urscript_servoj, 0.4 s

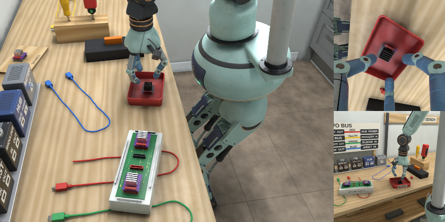R joints -26 8 140 -9 25 48, 259 135 918, 0 0 -100, 97 -25 0, 50, tips 0 -33 147, 29 17 146, -29 17 146. Torso joints 271. Base. Camera 333 843 1444, -14 -71 -69, -98 19 0
servoj([-0.4570, 0.1406, 2.4377, -0.1488, 0.4394, 0.8425])
rq_move(165)
set_thumb([0.000, -0.033, 0.147])
set_index([0.029, 0.017, 0.146])
set_middle([-0.029, 0.017, 0.146])
set_torso([0.271])
set_base([0.000, 0.000, 0.0000])

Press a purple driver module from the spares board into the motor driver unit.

servoj([-0.4539, 0.1078, 2.4267, -0.1353, 0.4841, 0.8163])
rq_move(152)
set_thumb([0.000, -0.039, 0.146])
set_index([0.034, 0.020, 0.146])
set_middle([-0.034, 0.020, 0.146])
